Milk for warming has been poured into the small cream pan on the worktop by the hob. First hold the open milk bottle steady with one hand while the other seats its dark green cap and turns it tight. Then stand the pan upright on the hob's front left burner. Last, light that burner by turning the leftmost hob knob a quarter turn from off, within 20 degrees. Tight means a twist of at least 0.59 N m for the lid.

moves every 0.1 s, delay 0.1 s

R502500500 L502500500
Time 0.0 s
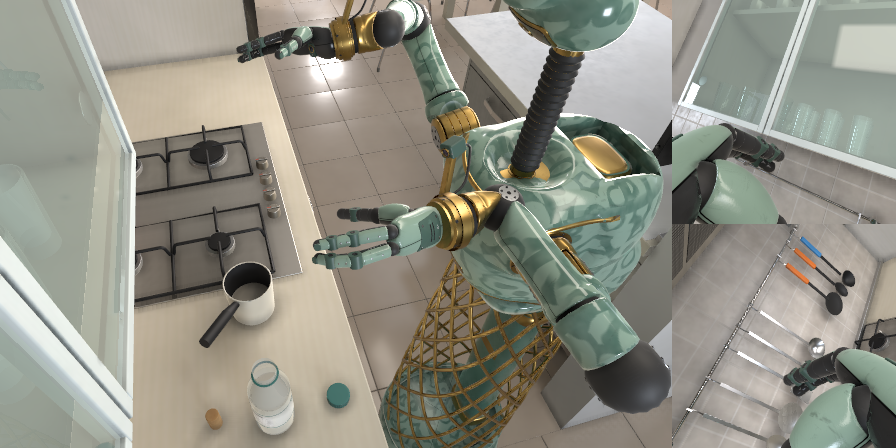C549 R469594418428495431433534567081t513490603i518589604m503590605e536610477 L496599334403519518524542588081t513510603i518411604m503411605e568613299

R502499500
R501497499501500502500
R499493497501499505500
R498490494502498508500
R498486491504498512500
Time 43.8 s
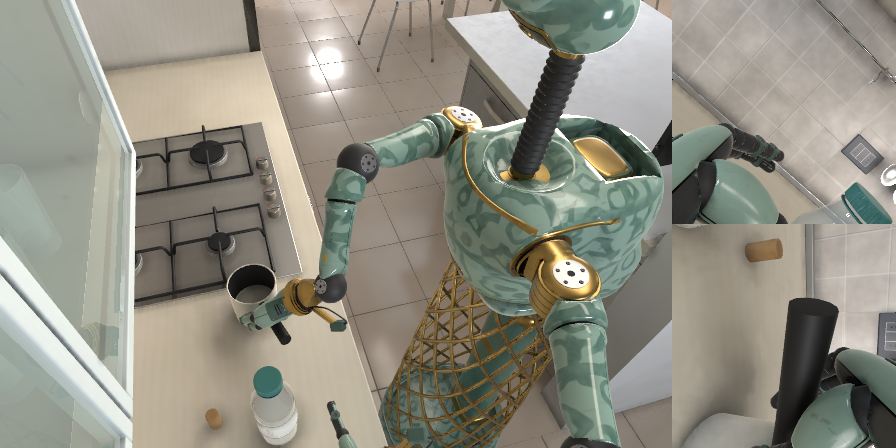C549 R462706373470580553413500451029t513517605i518558606m503559605e508638406 L486686310433500575575497567081t513511603i518411604m503410606e572651289

Rt500505500i500493500m500495500
Rt500505500i500493500m500495500
Rt500505500i500494500m500495500
Rt500505500i500493500m500495500
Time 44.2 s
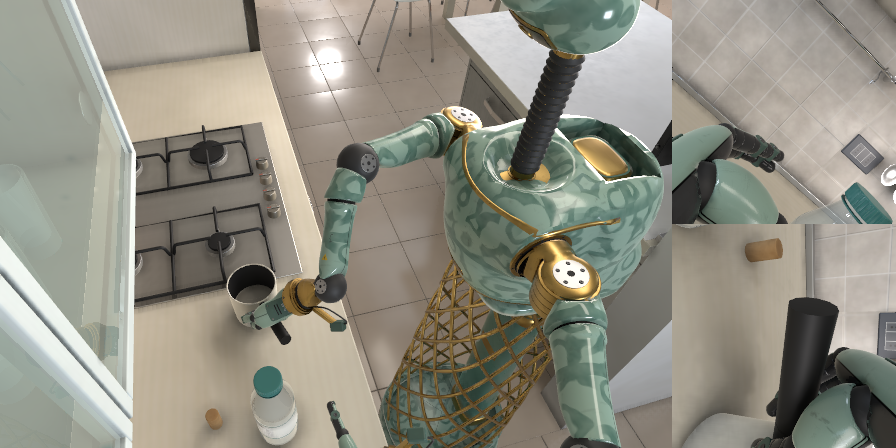C549 R462706373470580553413500451017t513522605i518550606m503553605e508638406 L486686310433500575575497567081t513511603i518411604m503410606e572651289

Rt499500500i500493500m500495500
Ri500493500m500495500
Rt499503499i500497499m500499500
Rt501513497i499493497m500498499
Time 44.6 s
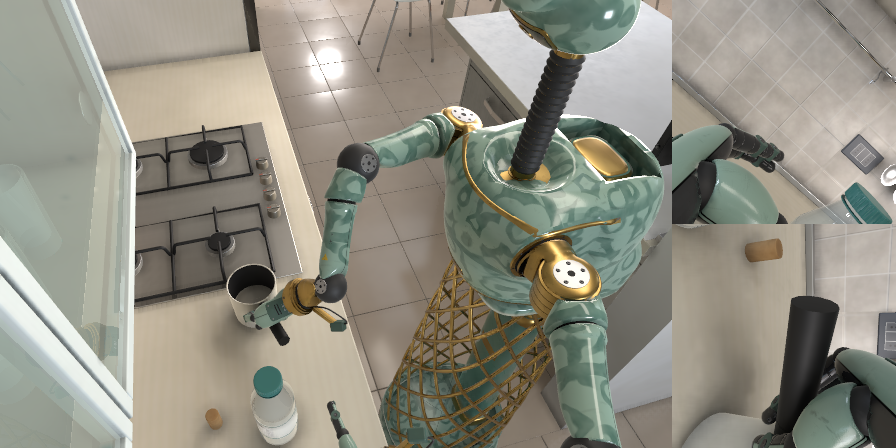C549 R462706373470580553413500451011t513523605i518544606m503549606e508638406 L486686310433500575575497567081t513511603i518411604m503410606e572651289

Rt502520494i499492496m500497498
Rt502522492i499490495m500495497
Rt502522492i499491495m500494497
Rt501518493i499492495m501494497
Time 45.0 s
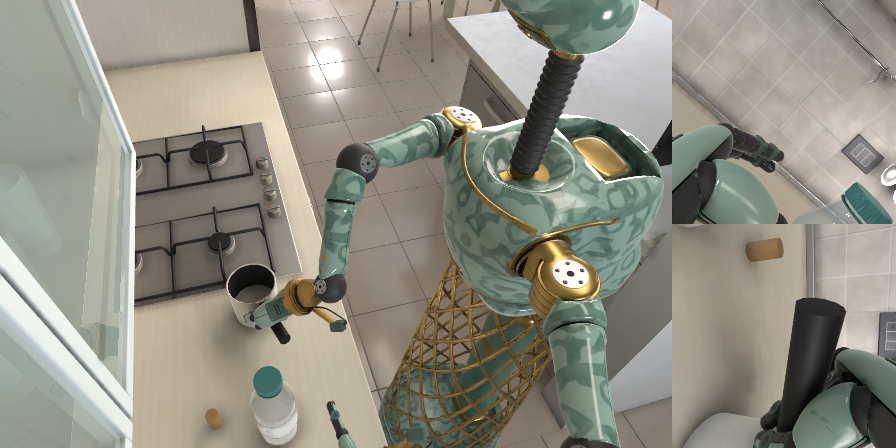C549 R462706373470580553413500451000t514530603i517538604m503547604e508638406 L486686310433500575575497567081t513511603i518411604m503410606e572651289

Rt501518493i499490495m501493497
R502498502t502513495i500490495
R502498502t501505499i499494498m500496498
Rt502507498i499493497m500495498
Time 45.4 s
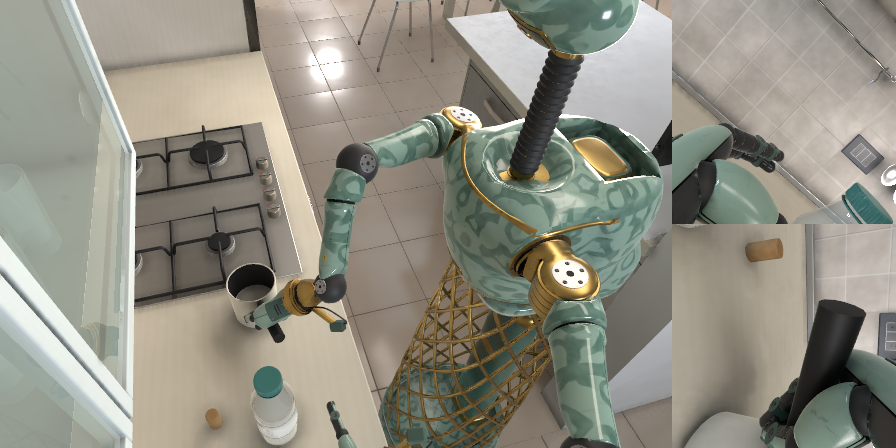C549 R462706373470580553413500451000t513534602i518539604m504546604e508637406 L486686310433500575575496567081t513511603i518411604m503410606e572651289

Rt502511496i499490495m500494497
R502498502t502515494i498489494
Ri498490495
R502498502t502511496i497493497m500495498
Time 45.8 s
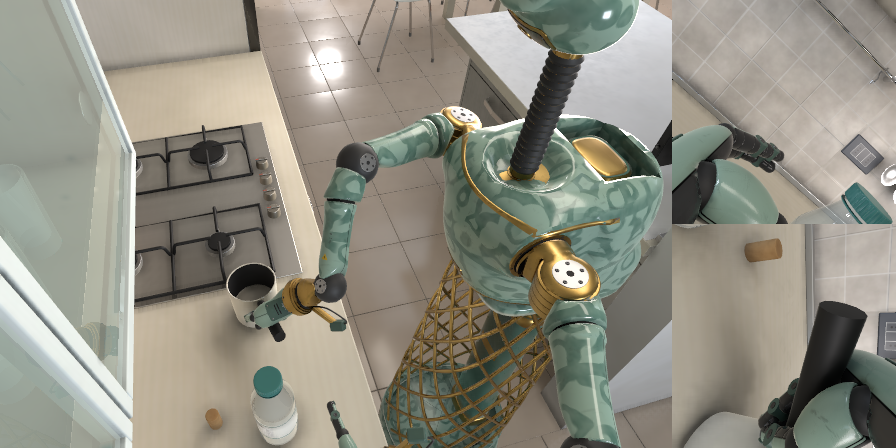C549 R462706373470580553413500451000t513533603i519538604m504546604e508637406 L486686310433500575574497567081t513511603i518411604m503410606e572651289

R502495502t502507498i498496498m500496498
R502491502t502508497i500492496
R502487502t503512496i501489495m500495497
R502484502t502515494i499489495m500494497
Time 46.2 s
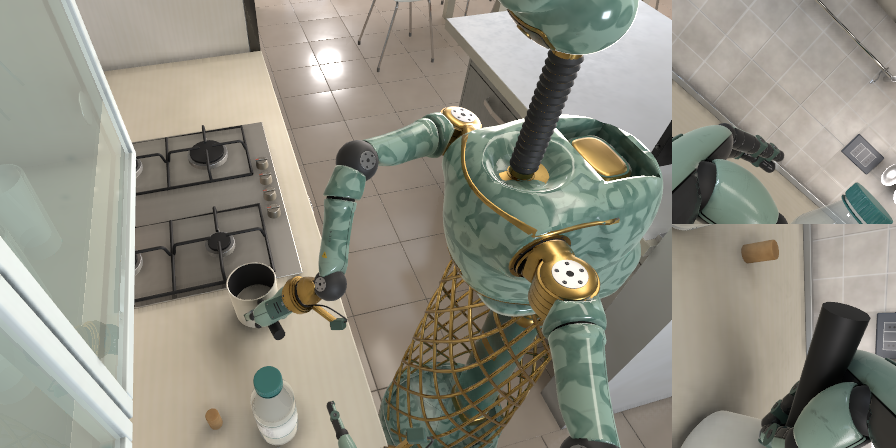C549 R462704373471580552413500451000t513532603i518539604m504546605e508635407 L485686310433500575575497567081t513511603i518411604m503410606e572651289

R502483502t503517493i498489494m500493496
R502485502t503520492i498486493m500492496
R502492502t504522490i498484491m500491495
hold
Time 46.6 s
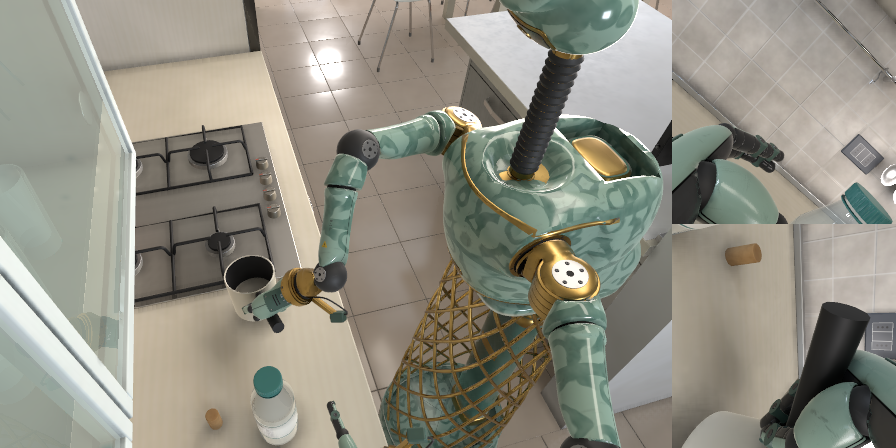C549 R462698373470580552413500451000t512533603i517539604m504546604e508631407 L486686310433500575575497567081t513511603i518411604m503410606e572651289

Ri498483491m499490495
Ri498484491
Rt506521490
R502498502t506522490i498483490m502492496
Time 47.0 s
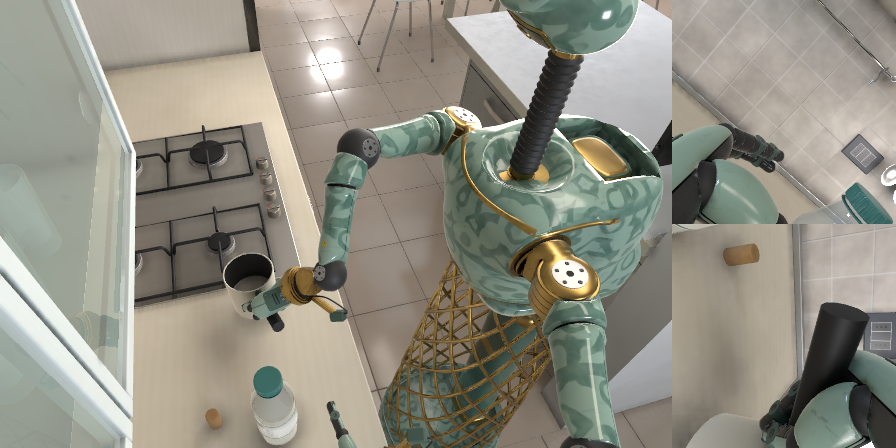C549 R462698373471580552413500451000t512534603i517538604m502544604e509631408 L485686310433500575575496567081t513511603i518411604m503410606e572651289

R501494503502500501500m502493497
R501488505504500502500
R499482512505498503500t507522490
R496479522506494504500m501493496e497485516
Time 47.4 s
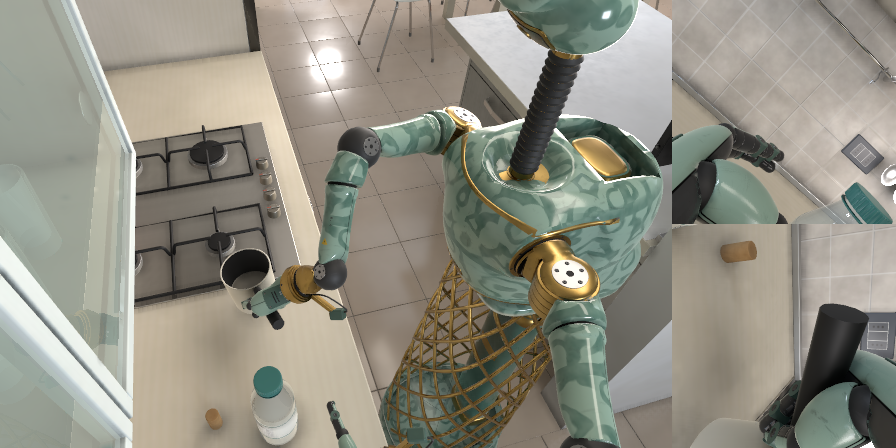C549 R461695373470578554413500451000t510535603i517536603m503543604e509630407 L486686310433500575575497567081t513511603i518411604m503410606e572651289

R492483532505490504500t508521490
R490491539503486502500
R489497542502483501500
R490499541501482500500t509521490i498484490
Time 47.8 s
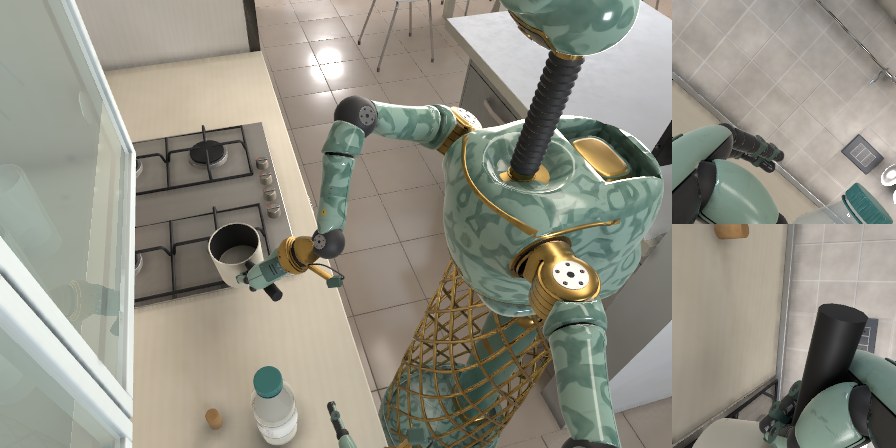C549 R457689385458574553421500438000t510535603i517536603m503543604e507621420 L486686310433500575575497567081t513511603i518411604m503410606e572651289

R490500540501483500500
R490500539501483500500
R490499539501483500500
R490499540501483500500e506511550
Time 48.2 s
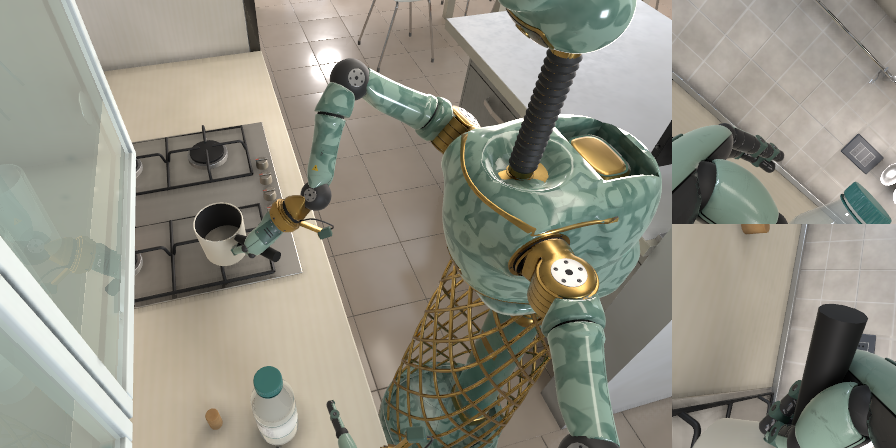C549 R451689405444574538444500417000t510535603i517536603m503543604e507618447 L486686311433500575575497567081t513511603i518411604m503410606e572651289

R491500537501485501500e508515545
R493500529501489501500t510520490e507514530
R496499518501493501500e504509515
Re500504504
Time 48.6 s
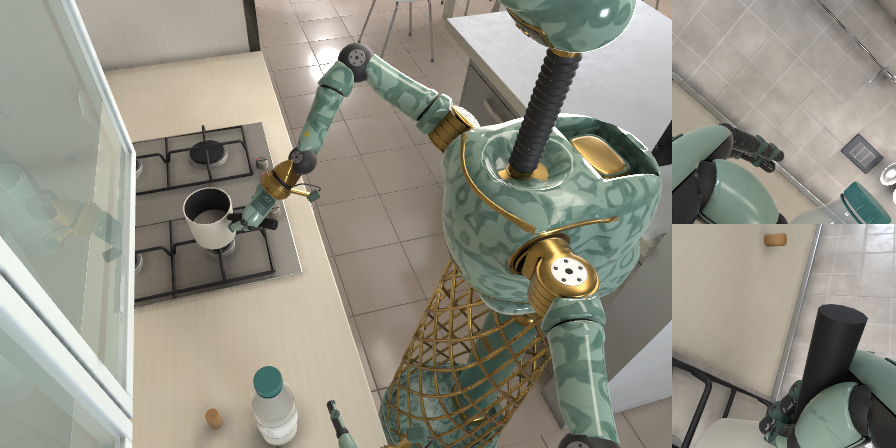C549 R446689418437574526463500407000t510536603i517536603m503543604e511623463 L486686311433500575575497567081t513511603i518411604m503410606e572651289

Ri498484490
hold
R502499500500500501500
Rt511520490
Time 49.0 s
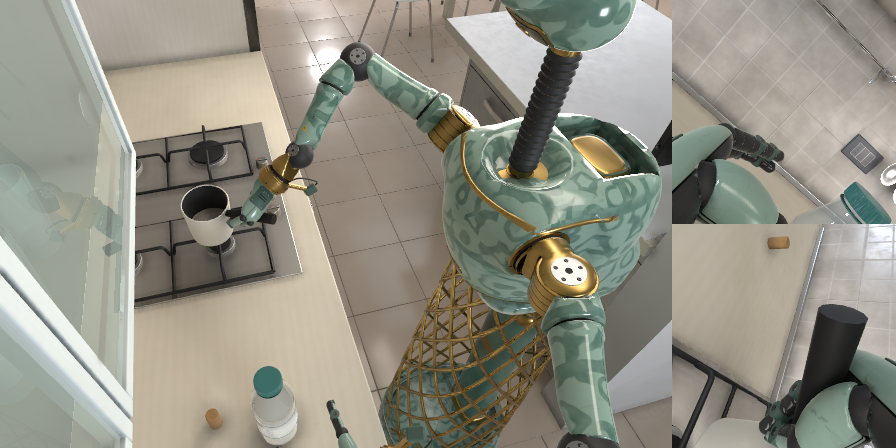C549 R446689419437573525464501407000t510536602i517536603m503543604e511624464 L485686310433500575574497567081t513511603i518411604m503410606e572651289

hold
R502500503499500500500
R501502506496500500500
R500505510494500500500
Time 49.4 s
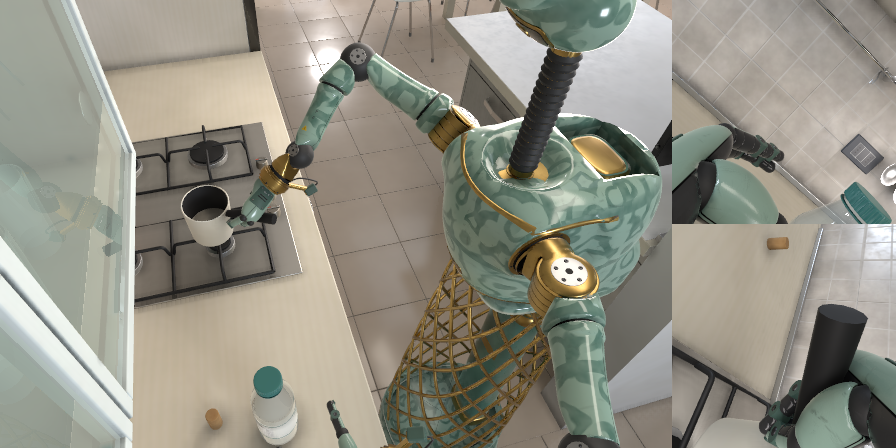C549 R446690419437574524464500407000t510536602i517536603m503543604e511624464 L486686311433500575574497567081t513511603i518411604m503410606e572650289

R499508513493500499500t512520491i498483490
R500510512494500499500
R501510508497500500500m501494497e500518507
R502508503t512521490i497481488m501494497e498516503
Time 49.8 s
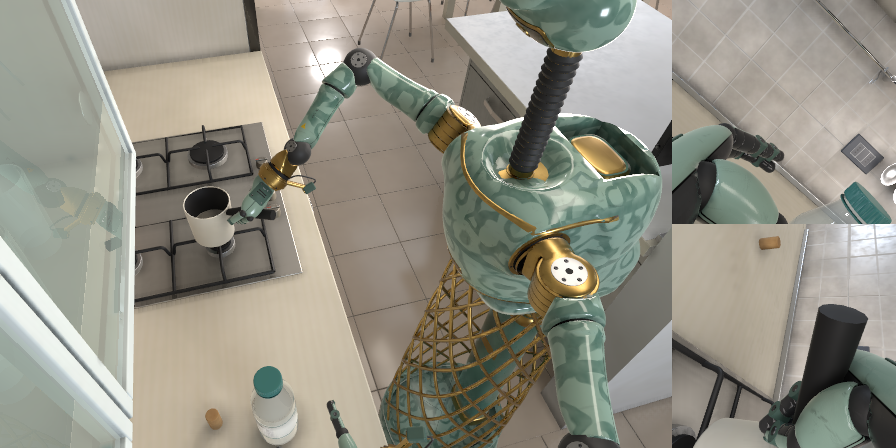C549 R445694423439577516464491407000t511535603i517537604m503542604e513631470 L486686311433500575575497567081t513511603i518411604m503410606e572650289

R502505500t512522489
R502502500i497481488m501494497
R502500500m501493497
hold
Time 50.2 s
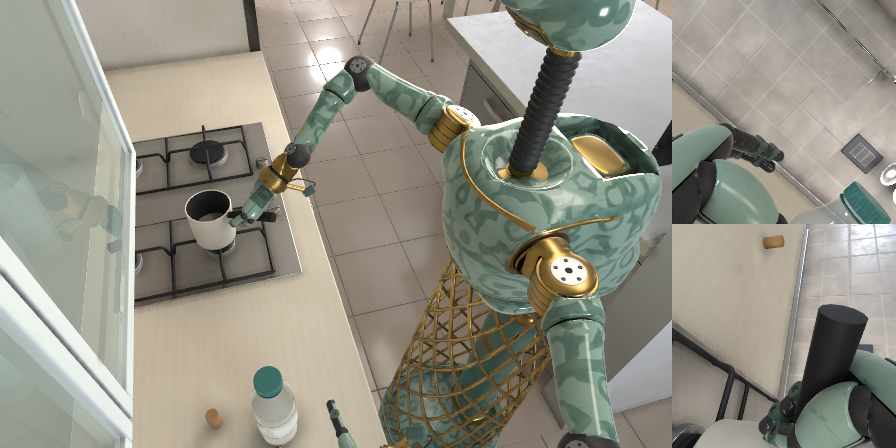C549 R445697424439578516464491407000t511536603i517535603m503542604e513635472 L485686311433500575574497567081t513511603i518411604m503410606e572651289

Ri497482488m501493496
Rt512522489
hold
R501500500500500500500t509517493i497486492m500495498
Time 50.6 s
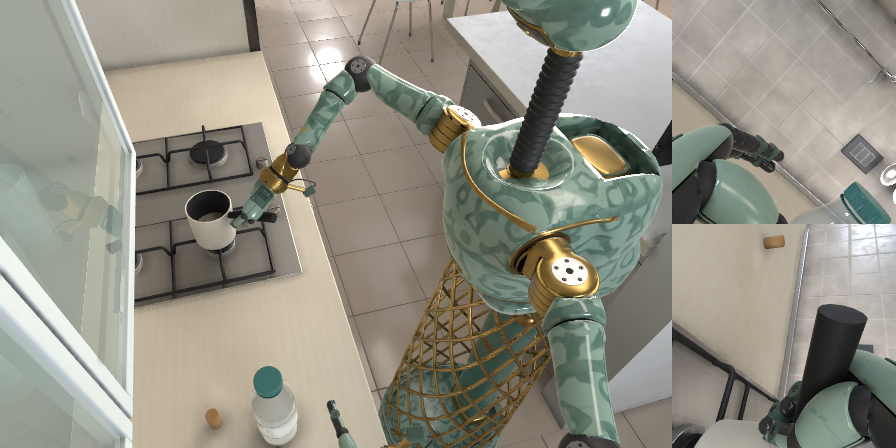C549 R445697424439577516464491407000t511536603i517535603m505541604e513635472 L486686311433500575575497567081t513511603i518411604m503410606e572651289

R501501500t503506498i499495497m500498499
Rt500499500i500501500m500501500
R501501501t500498500i500501500m500502500
R501502501t500498500i500501501m500504500e499506500
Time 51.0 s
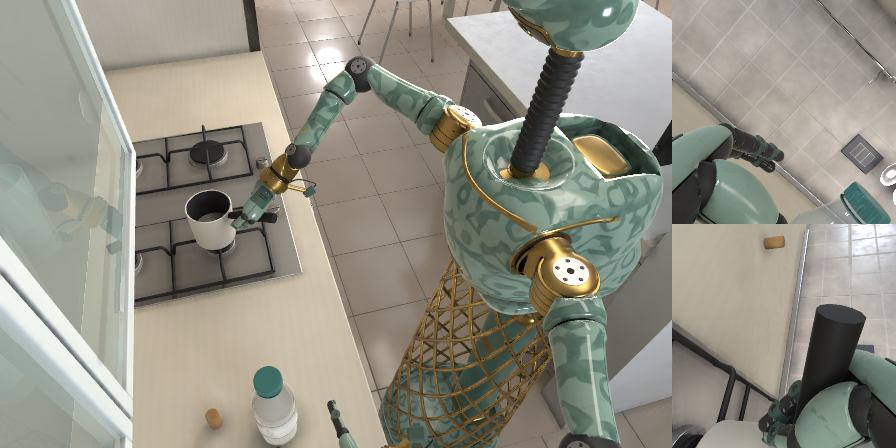C549 R445697424439578516464491407000t511533603i518538604m505542604e512635472 L486686311433500575575497567081t513511603i518411604m503410606e571651289

R501501501t500497500i500502500m500505500e499506500
R501500501t502486500i500517501m499511500e499502499
Rt502478501i500526501m499520501e499501499
R502499501t502473501i500527501m499523501
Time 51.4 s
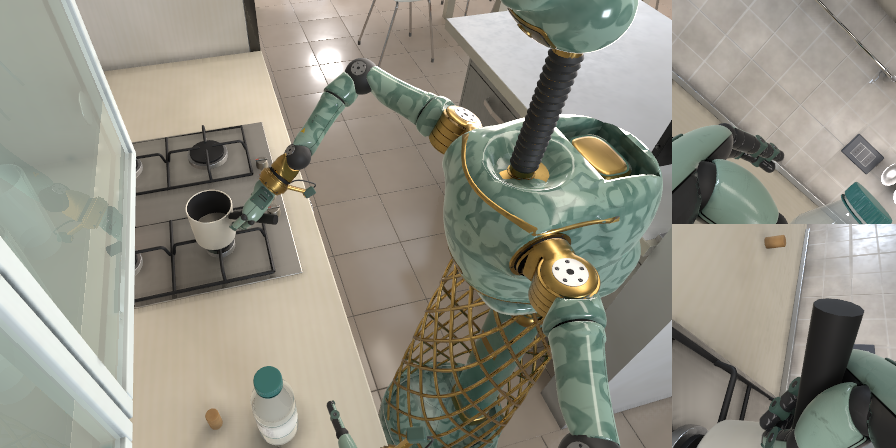C549 R445698424439578516464491407003t510529604i518542604m505547604e513637473 L485686311433500575574496567081t513511603i518411604m503410606e572651289

Rt501479501i499525500m499523501
Rt501489500
hold
Ri500503500m500503500
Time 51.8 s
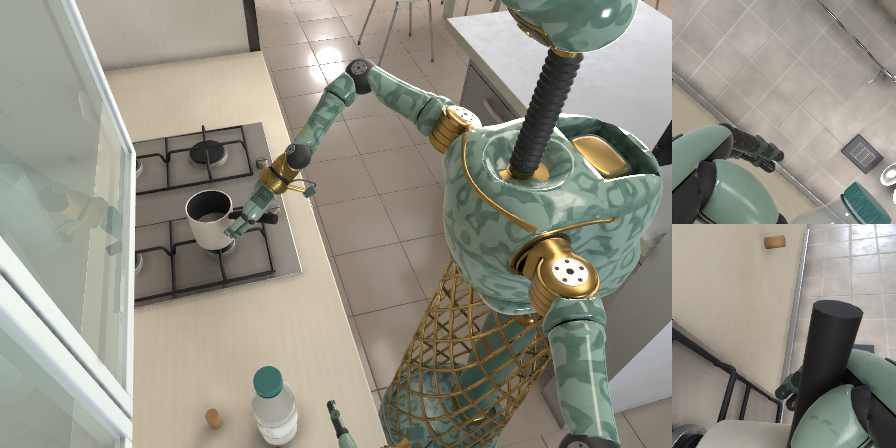C549 R445697424439577516464491407059t513503605i518575605m503574606e513637473 L486686311433500575574497567081t513511603i518411604m503410606e572651289

R501500500t500499500
hold
R501499500
hold
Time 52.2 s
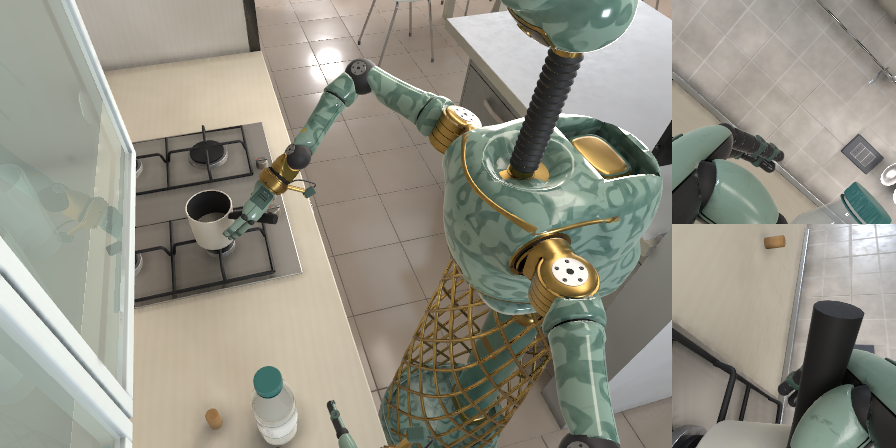C549 R445697424439578516464491407062t513502605i518576605m503576606e513637473 L486686311433500575574497567081t513511603i518411604m503410606e572651289

hold
hold
R503490501
R504478500t500508500i500495500m500497499e503486500
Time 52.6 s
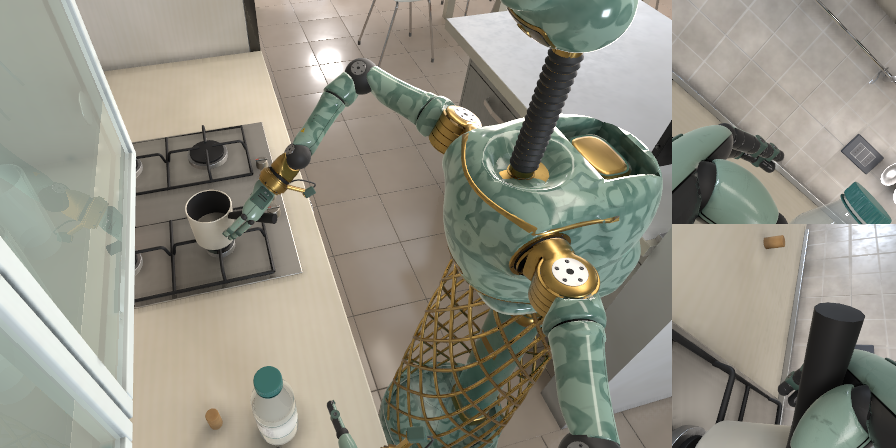C549 R445697424439578516464491407062t513502605i518576605m503576606e513637473 L486686311433500575575497567081t513511603i518411604m503410606e572651289

R505469499t500502500i500497500m500497500e505479499
R507465501499500499500t500506500i500496500e507469495
R513471512498501495500t501517499i500489500m500493500
R519482524497502491500t500504500i500497500m500498500
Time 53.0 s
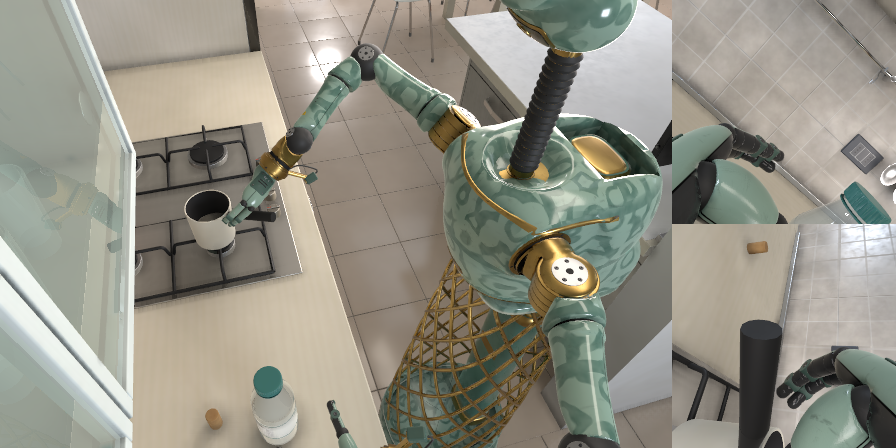C549 R447685424439578515464490407055t513506605i518573605m504573605e516627473 L486686311433500575575497567081t513511603i518411604m503410606e572651289

R523494535496503489500t500496500i500502500m500501500
R524502543495505487500e510461474
R524506545495505485500e503473474
R523510543495505484500
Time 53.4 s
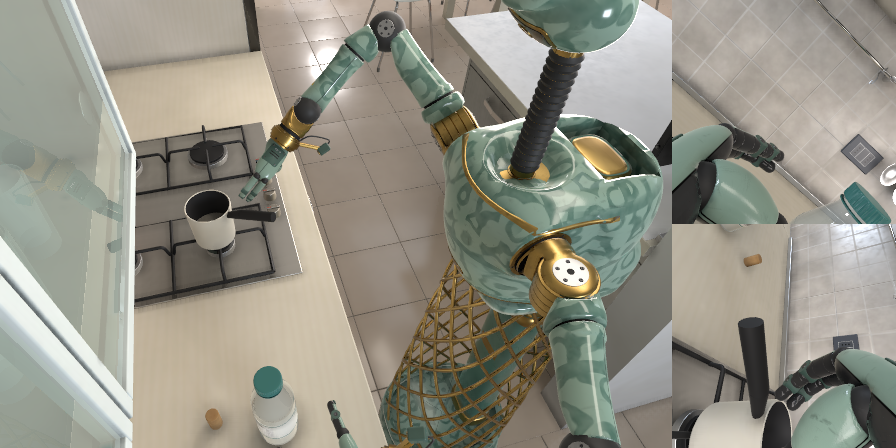C549 R457681440455589512458491410052t513507605i518572606m503573605e525607466 L486686311433500575575497567081t513511603i518411604m503410606e571651289

R515523538494505482500
R506535531494505481500
R496544521495505482500
R489546513495505484500
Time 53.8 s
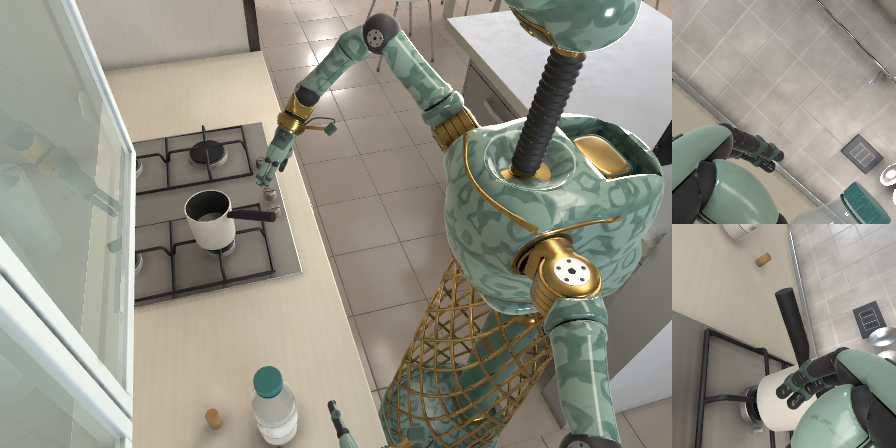C549 R462693455481598505449495414054t513506605i518572606m503573605e514615462 L486686311433500575574497567081t513511603i518411604m503410606e571651289

R490540508496504487500
R494530506497503490500
R498516503498501495500
hold
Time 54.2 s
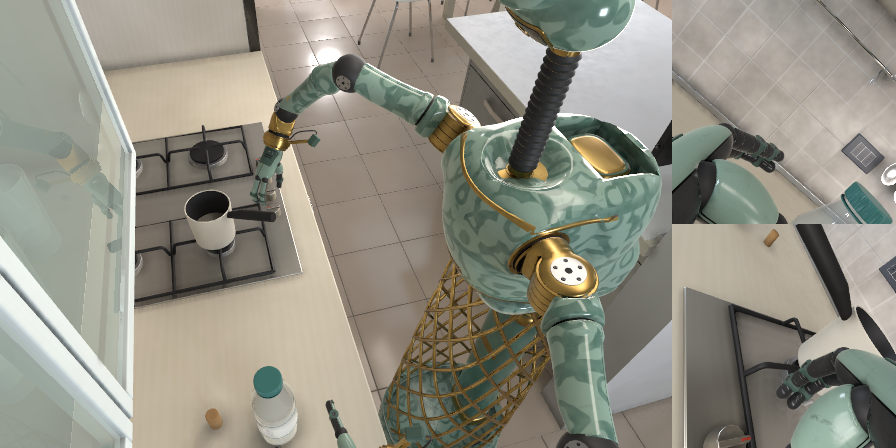C549 R458709458500600500444500417054t513506605i518572606m503573605e506631460 L485686311433500574574496567081t513511603i518411604m503410606e572651289

hold
hold
hold
hold
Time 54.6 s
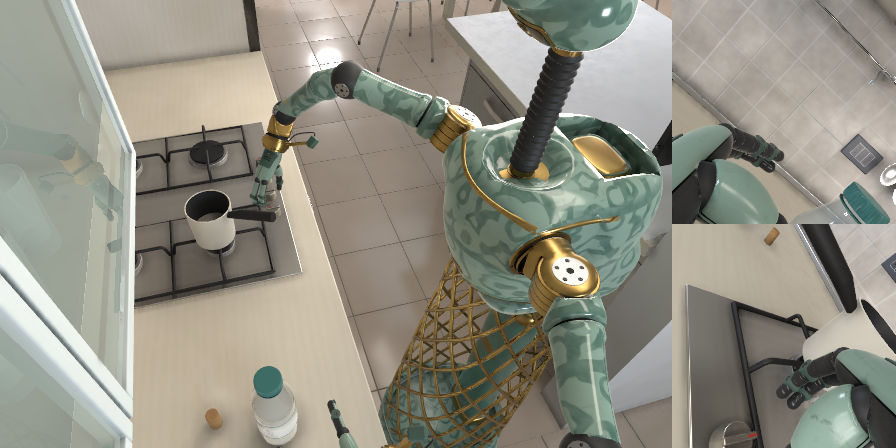C549 R458709458500600499445499417054t513506605i518572606m503573605e506631460 L486686311433500575574497567081t513511603i518411604m503410606e572651289

hold
R501500499
R502500499
hold
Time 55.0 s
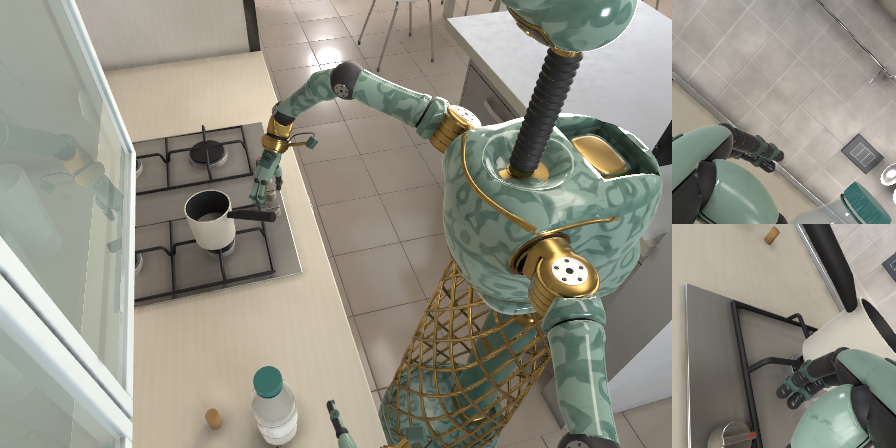C549 R458709458500600500445500417054t513506605i518572606m503573605e506631460 L485686311433500575575497567081t513511603i518411604m503410606e572651289

hold
hold
R502505500500498500500t500501500i500499500m500499500
R503511500500496500500t500511500i500493500m500496500
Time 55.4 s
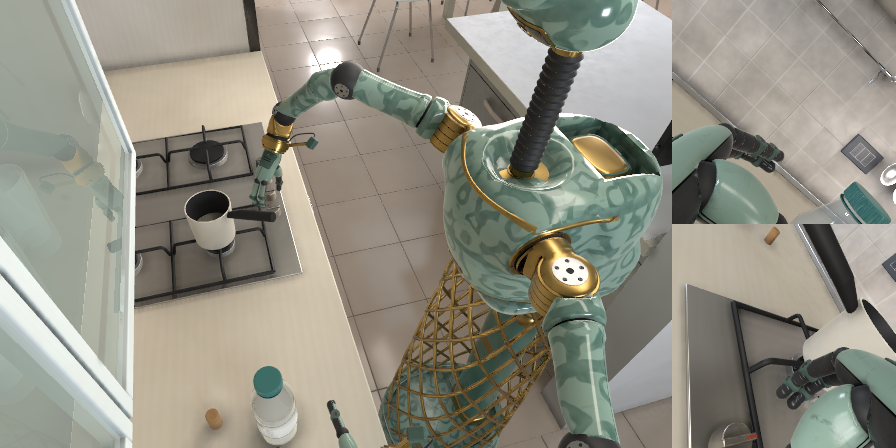C549 R458709458500600500445499416054t513506605i518572606m503573605e506631460 L486686311433500575574497567081t513511603i518411604m503410606e572651289

R503515500500495500500t500502500i500499500m500499500
R503517500500495500500t501513498i500492499m500495499
R502517500500496500500t500497500i500501500m500499500
R502515500500498500500t500497500
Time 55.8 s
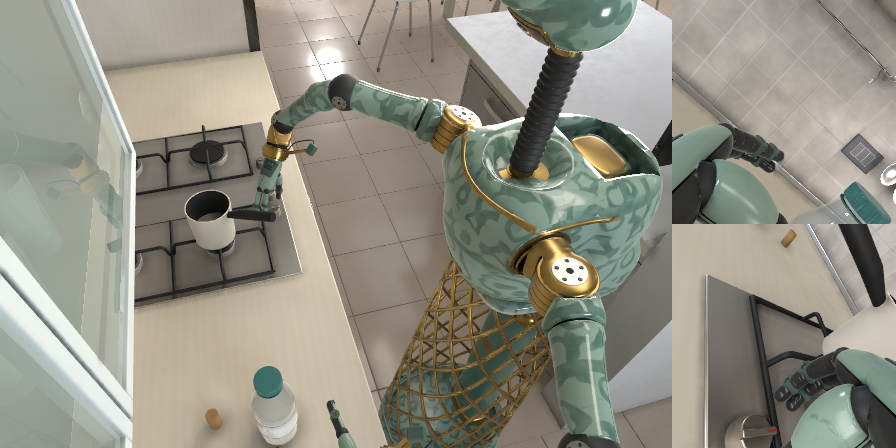C549 R459717458500600500451500413041t513514604i518567605m504569605e505638460 L486686311433500575574497567081t513511603i518411604m503410606e571651289

R502511500500499500500
R502508500i500502500
hold
R502501500
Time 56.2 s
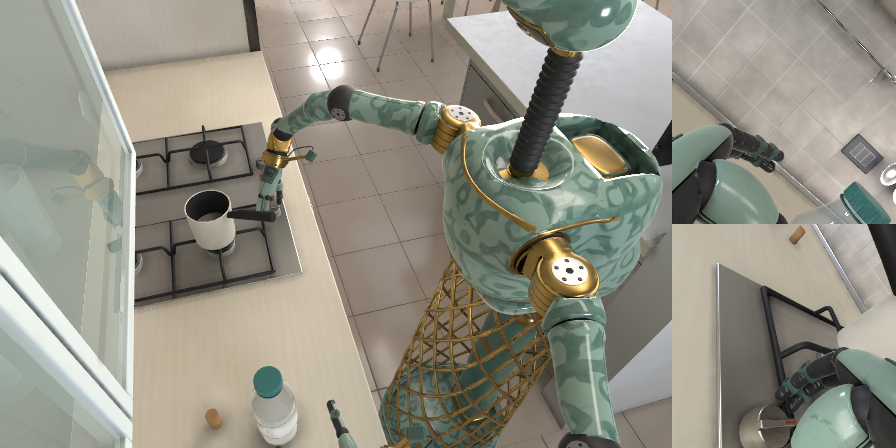C549 R459721458501600499453500412047t513510605i518569606m504569605e504644460 L486686311433500575574497567081t513511603i518411604m503410606e572651289

hold
R502500500m500501500
hold
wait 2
Rm499502501
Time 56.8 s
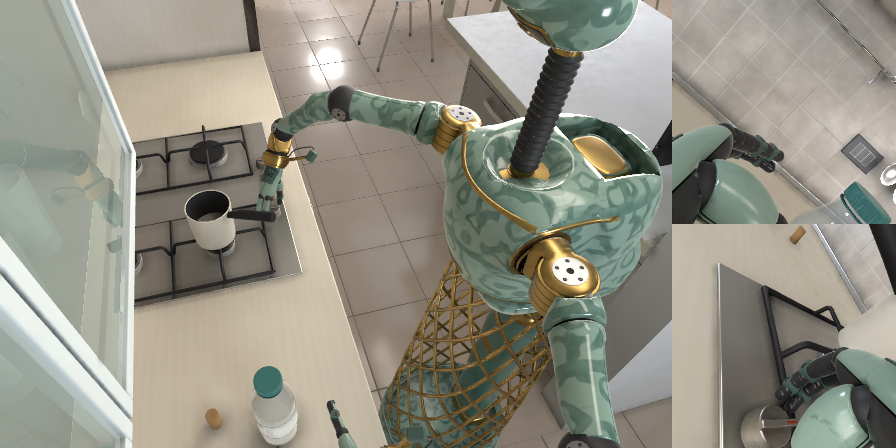C549 R459721458500600500453500412048t513509605i518570605m504569605e504644460 L486686311433500575575497567081t513511603i518411604m503410606e571651289

hold
hold
R502500500
Rm500502500
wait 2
Rt500504500i500495500m500495500
hold
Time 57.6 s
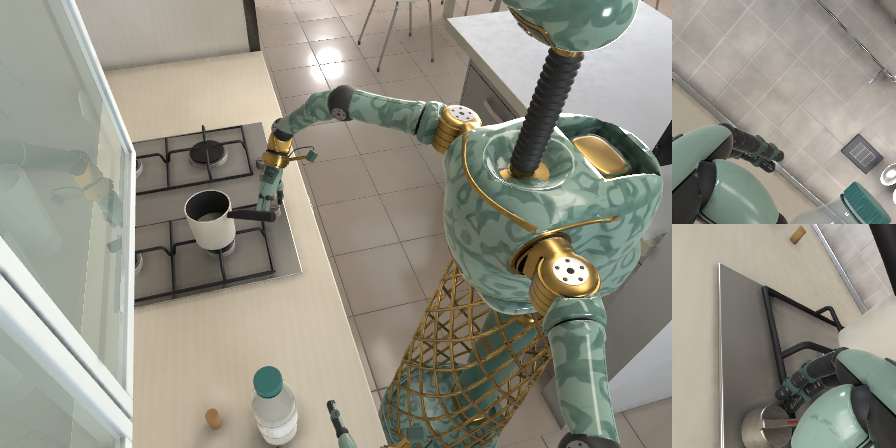C549 R459721458500600500453500412047t513510605i518569605m503569605e504644460 L486686311433500575575497567081t513511603i518411604m503410606e571651289

Rt500505500i500495500m500495500
Rt500504500i500495500m500495500
Rt500504500i500495500m500495500
Rt500504500i500495500m500495500
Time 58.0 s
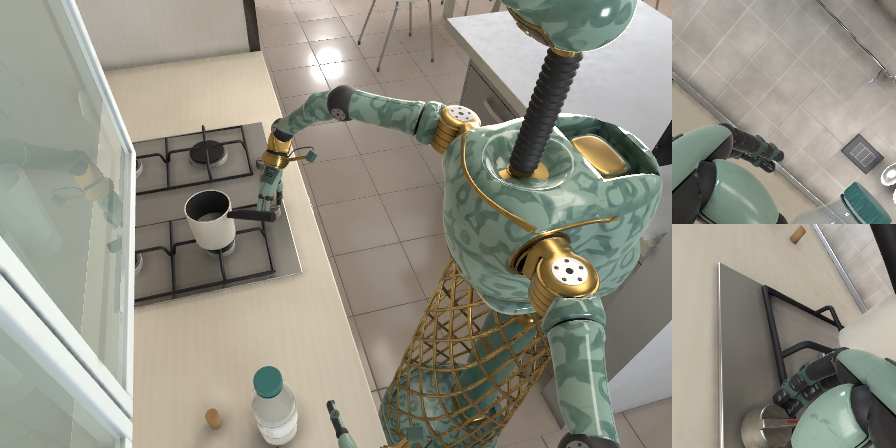C549 R459721458501600500453500412035t513515605i518562606m503562605e504644460 L486686311433500575574497567081t513511603i518411604m503410606e572651289

Rt500505500i500494500m500495500
Rt500505500i500494500m500495500
Rt500505500i500494500m500495500
Rt500500499i500499500m500495500
Rt500505499i500496499m500499499
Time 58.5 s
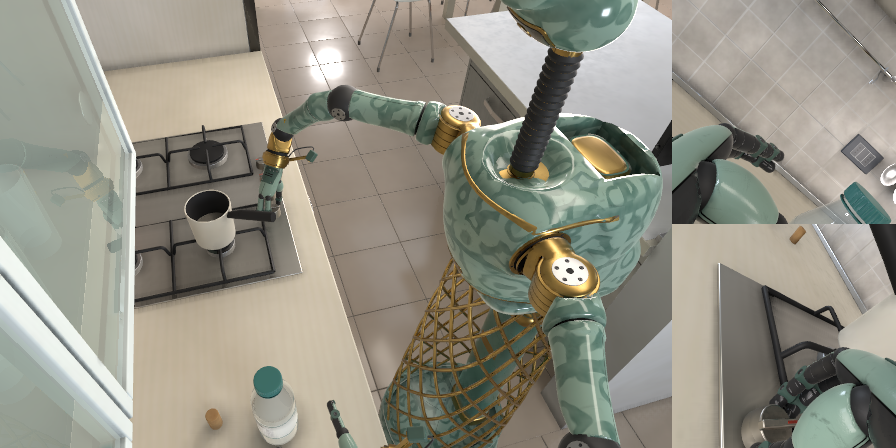C549 R459721458501600500453500412027t513518605i518558606m503557606e504644460 L486686311433500575574497567081t513511603i518411604m503410606e572651289

Rt500510498i500494498m500499499
Rt501514497i500492497m500498498
Ri500492498m500497499
R502499500500507500500
R502499500500518500500i499491498m500496499e503485504
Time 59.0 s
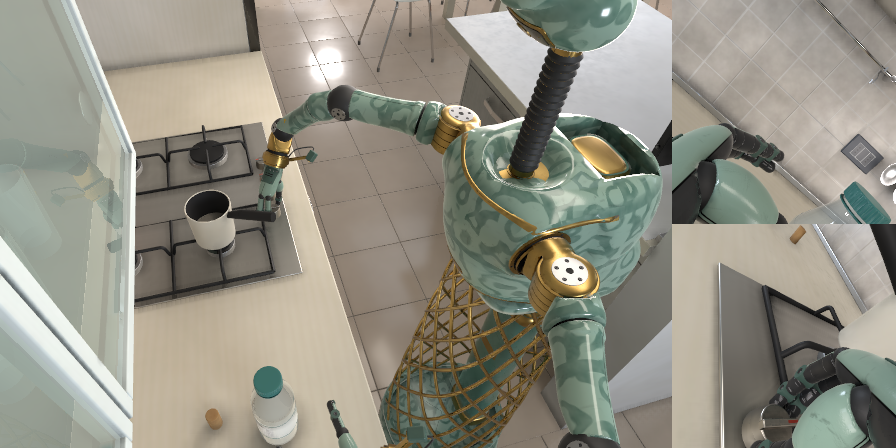C549 R459721458501600500451500413025t513520604i518557605m503557605e504644460 L486686311433500575574497567081t513511603i518411604m503410606e572651289

R501499500500528501500
R501499500500536501500
R501499500501533500500t502513497i499490498
R502499500501523499500
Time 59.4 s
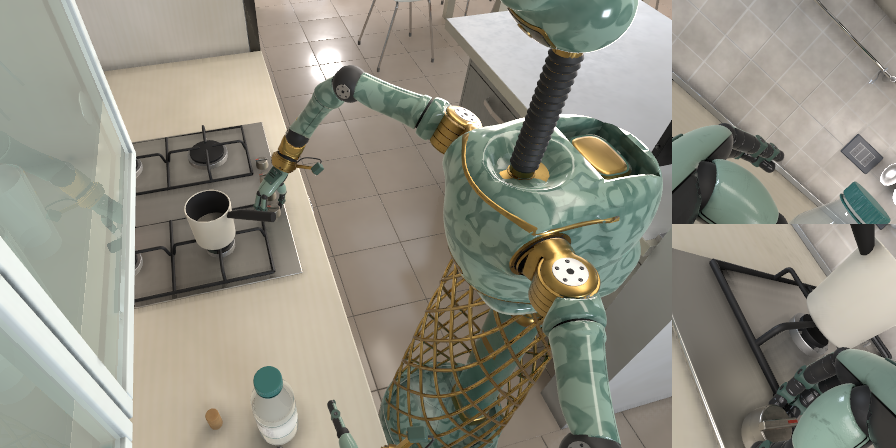C549 R459721458500600500415500447025t512519604i518557606m503556605e508634464 L486686311433500575575497567081t513511603i518411604m503410606e572651289

R502499500500516500500
R501499500500513501500
R502499500500513500500
R503500498499513499500
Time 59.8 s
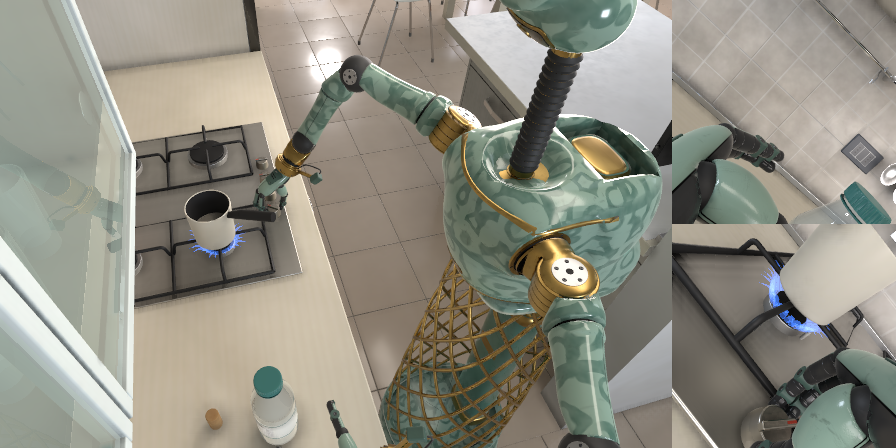C549 R459721458500600500405500468025t513519605i518557606m503556605e512633470 L486686311433500575575497567081t513511603i518411604m503410606e572651289

R504501498499518499500
R503500499501527500500
R502500499502534500500
R502500500501537500500
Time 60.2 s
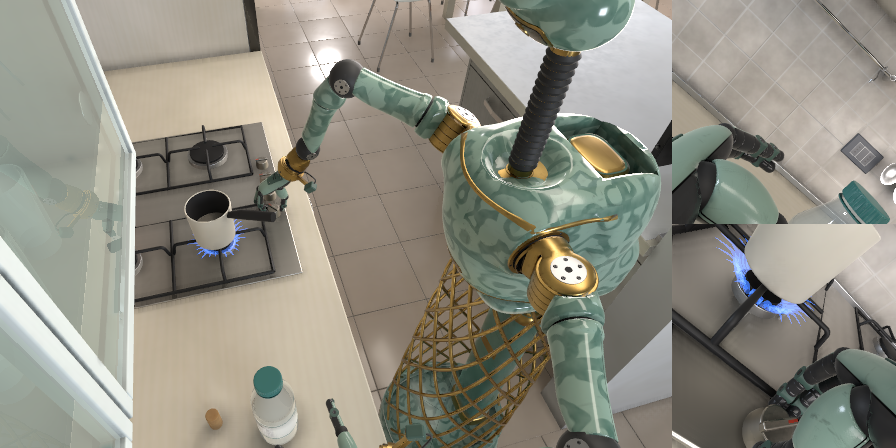C549 R459721458501600500400501506025t512520604i518557606m503556605e503628451 L485686311433500574574497567081t513511603i518411604m503410606e572651289

R502500500500538500500
R502500500501534500500
R502500499501527501500
R502500499500514501500
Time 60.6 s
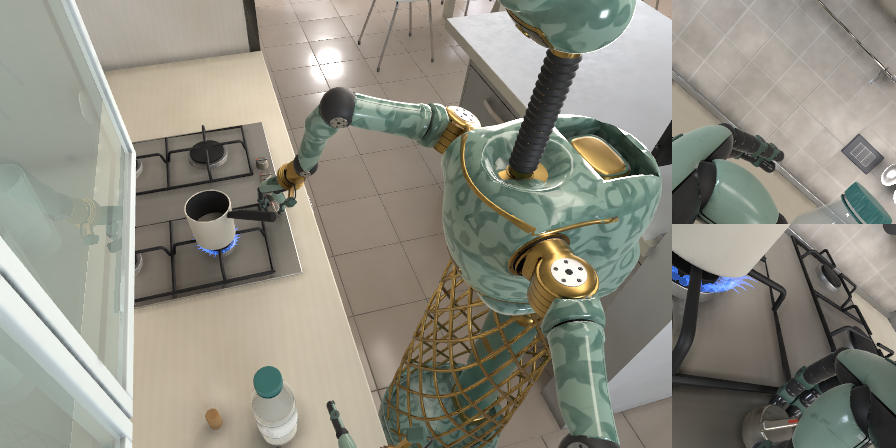C549 R459721458500600500415500553024t512520604i518557606m503556605e501630431 L485686311433500575574497567081t513511603i518411604m503410606e572651289

R502500499500504500500
hold
hold
R502499500t502508499i499493498m501497499
R502498500t501502500i500498500m500499500
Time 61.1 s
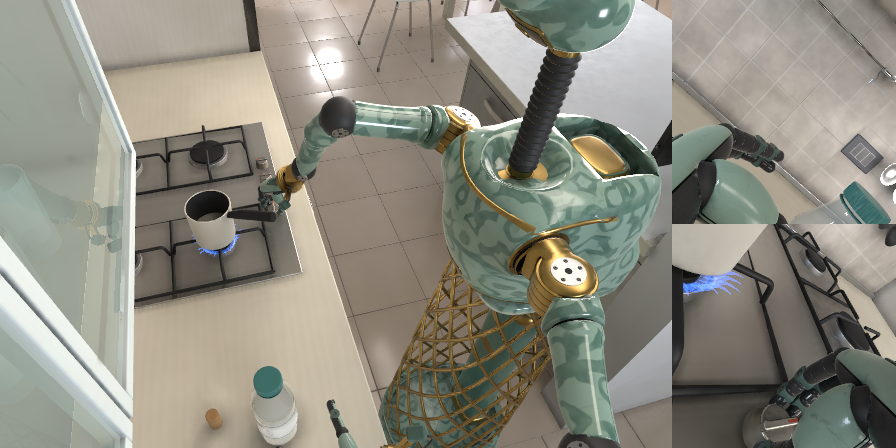C549 R459721458501600500417500556025t512520604i518558606m503557605e501631429 L486686311433500575574497567081t513511603i518411604m503410606e572651289

R502497500t500499500i500501500m500501500
R502494500t500498500i500502500m500502500
R501487500t500496500i500503500m500503500
R502479501499500501500t500494499i500506499m500505499
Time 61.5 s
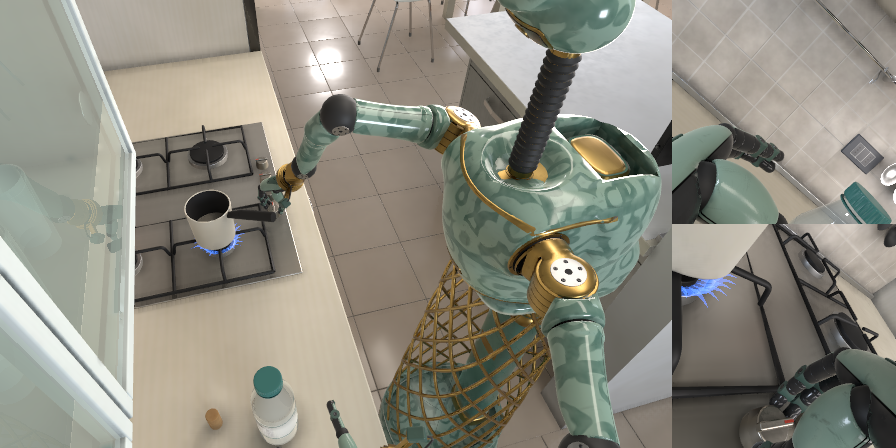C549 R459719458501600500417500556029t512519605i518560606m503560606e502629429 L486686311433500575574497567081t513511603i518411604m503410606e572651289

R506471503496497502500t500492500i500509499m500509499
R510467505493494504500t501494500i500507499m500507499
R514471507489492505500i500503500m501504500
R517476508487491506500
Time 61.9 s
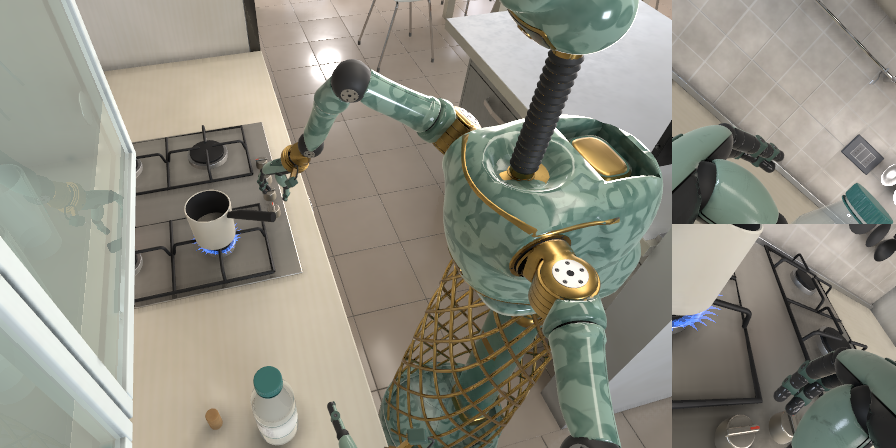C549 R462706458496600492414501551044t512512604i518568605m503567605e506617437 L486686310433500575575497567081t513511603i518411604m503410606e572651289

R518478508486490507500
R517479507487490507500
R515482505489491506500
R512487503491493504500
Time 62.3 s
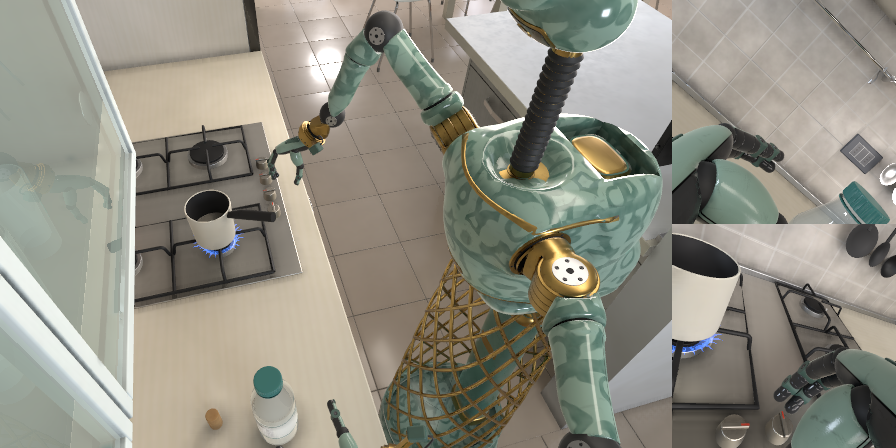C549 R469696461489595471407501537045t513511604i518568606m504568605e522608464 L486686311433500575575497567081t513511603i518411604m503410606e572651289

R507493501495497502500
hold
R500500499500500500500
hold
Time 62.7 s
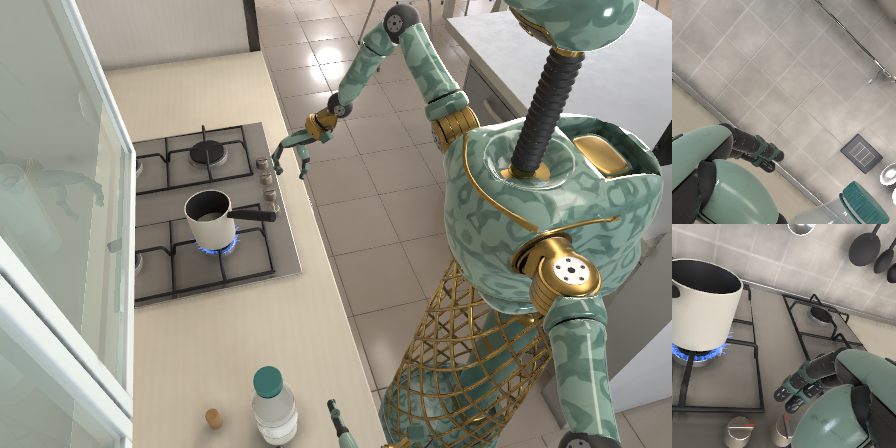C549 R471694461488593465406500533045t513511604i518568606m504568605e531610474 L486686311433500575575497567081t513511603i518411604m503410606e571651289

hold
hold
hold
hold
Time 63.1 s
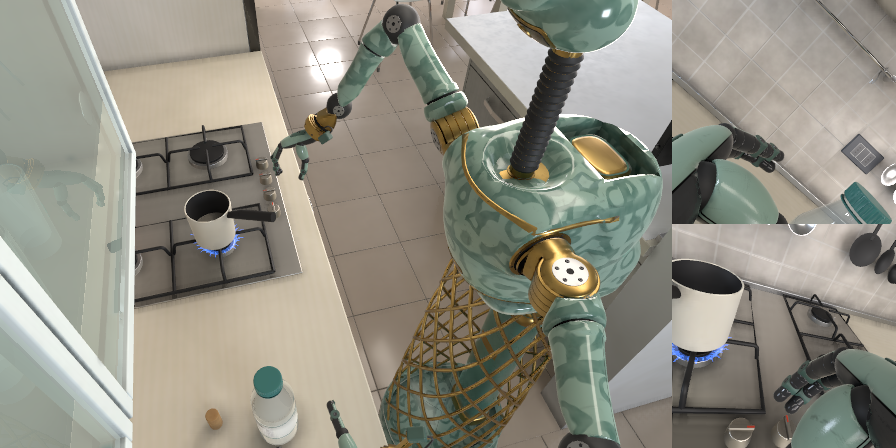C549 R471694461488593465406500533045t513511604i518568606m504568605e531610474 L486686311433500575574497567081t513511603i518411604m503410606e572651289

hold
hold
hold
hold
hold
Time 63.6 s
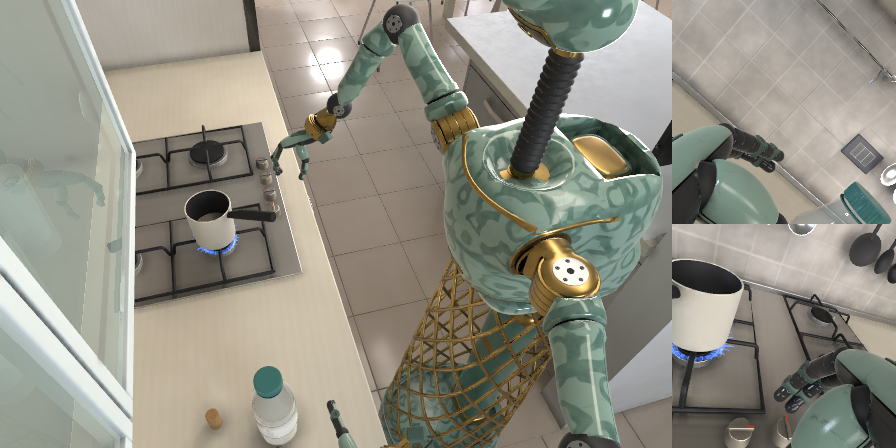C549 R471694461488593465406500533045t513511604i518568606m504568605e531610474 L486686311433500575574497567081t513511603i518411604m503410606e571651289

hold
hold
hold
hold
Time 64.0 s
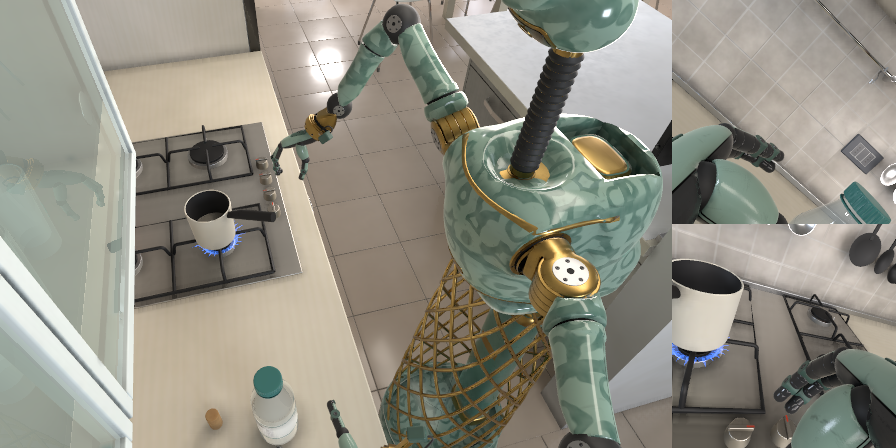C549 R471694461488593465406500533045t513511604i518568606m504568605e531610474 L486686311433500575574497567081t513511603i518411604m503410606e571651289

done
